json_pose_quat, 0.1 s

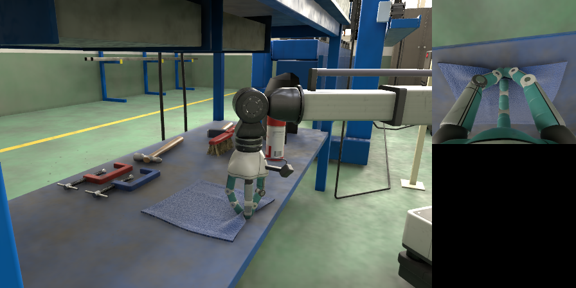R 266 761 342, -1 0 -100, -16 99 0, 4, tips 0 -6 149, 6 2 149, -15 8 147. Camera -338 1044 685, 91 -31 -27, -32 -95 1
{"arm": {"position": [0.266, 0.761, 0.342], "rotation": [0.004, 0.079, -0.997, 0.002], "gripper": 0.004, "thumb": [0.000, -0.006, 0.149], "index": [0.006, 0.002, 0.149], "middle": [-0.015, 0.008, 0.147]}}

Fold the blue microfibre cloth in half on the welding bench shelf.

{"arm": {"position": [0.271, 0.765, 0.340], "rotation": [-0.001, 0.078, -0.997, 0.000], "gripper": 0.000, "thumb": [0.000, 0.009, 0.141], "index": [-0.010, -0.006, 0.138], "middle": [-0.002, 0.002, 0.140]}}
